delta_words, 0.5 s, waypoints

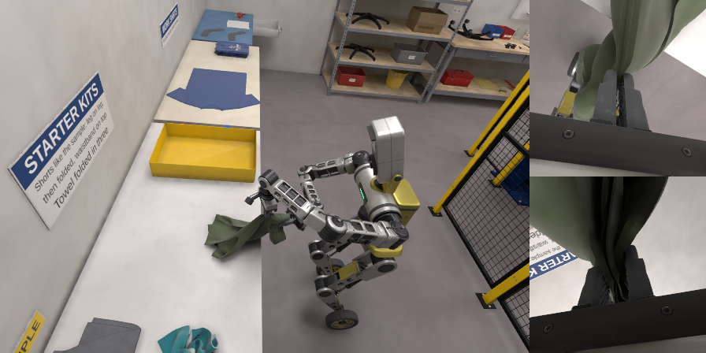R 173 1017 792, -87 -5 -48, 48 0 -87, 17. L 111 967 796, 8 100 3, -30 0 95, 5. Base. Camera 2010, 7 68 73, 99 -11 0

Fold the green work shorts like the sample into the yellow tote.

R left 8 up 1 away 7 tipaway 0 close 9 L right 0 tipaway 0 close 1 B500500500
